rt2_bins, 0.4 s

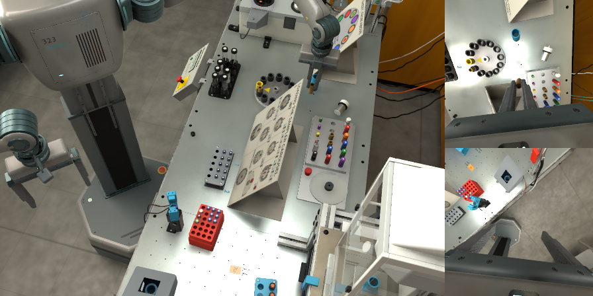R 492 -170 1305, 0 0 -100, 0 -100 0, 128. L 323 736 1084, 0 1 -100, 67 74 1, 15. Base. Camera 1128 -26 2254, -50 24 -83, 44 90 0

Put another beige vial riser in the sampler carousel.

0 128 128 128 128 128 128 0 87 94 93 128 128 128 255 128 128 128
